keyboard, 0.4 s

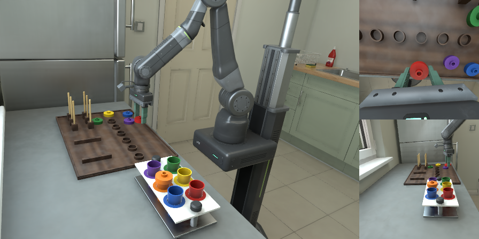R -126 450 1048, 0 100 0, -62 0 79, 47. Base. Camera 523, 4 39 92, 100 -9 0

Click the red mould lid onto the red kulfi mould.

> d37 r32 s78 q6 x10
